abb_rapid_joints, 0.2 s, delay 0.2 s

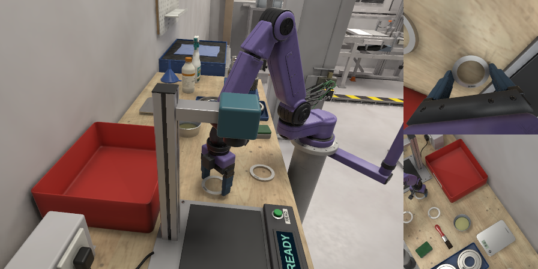R joints 15 -5 23 132 0 25 -10, 401 -86 29, 0 0 -100, 0 100 0, 82. Camera 830 340 572, -55 -65 -53, -77 63 4
MoveAbsJ [15.3,-4.9,23.1,132.0,-0.1,24.8,-10.4], vmax, fine, tool0;
g_MoveTo 82.4;

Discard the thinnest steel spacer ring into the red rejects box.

MoveAbsJ [15.2,-4.8,16.7,130.8,0.0,32.5,-10.5], vmax, fine, tool0;
g_MoveTo 72.5;
